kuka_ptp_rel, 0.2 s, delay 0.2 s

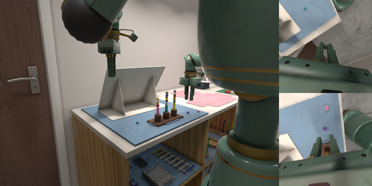R joints 17 -7 8 72 138 107 46, 422 -231 905, -1 1 -100, -100 -8 1, 23. L joints 26 32 -31 106 96 -140 -39, 401 247 1074, 0 0 -100, -77 63 0, 12. Torso joints 564. Base. Camera -174 499 1142, 81 -53 -23, -55 -84 0

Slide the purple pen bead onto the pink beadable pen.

R: PTP_REL {A1 1.24, A2 -0.07, A3 1.42, A4 -4.66, A5 1.13, A6 -4.69, A7 1.64}
L: GRIP(9.5)
